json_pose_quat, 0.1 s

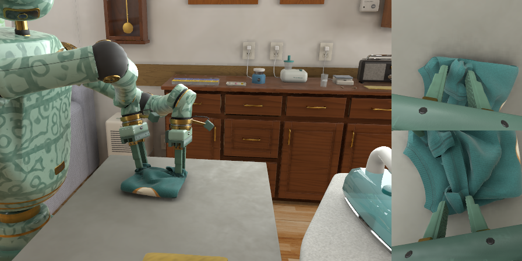R 388 74 45, 23 -20 -95, -15 -97 17, 30. L 512 63 40, 0 -18 -98, -9 -98 18, 30. Base. Camera 673 -915 487, -11 94 -31, 99 12 0
{"right": {"position": [0.388, 0.074, 0.045], "rotation": [0.094, 0.986, -0.064, 0.121], "gripper": 0.030}, "left": {"position": [0.512, 0.063, 0.040], "rotation": [0.089, 0.995, -0.045, 0.002], "gripper": 0.030}, "base": [0.000, 0.000, 0.000]}

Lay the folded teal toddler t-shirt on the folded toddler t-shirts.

{"right": {"position": [0.387, 0.075, 0.045], "rotation": [0.074, 0.988, -0.062, 0.118], "gripper": 0.032}, "left": {"position": [0.512, 0.064, 0.040], "rotation": [0.070, 0.997, -0.045, -0.002], "gripper": 0.033}}
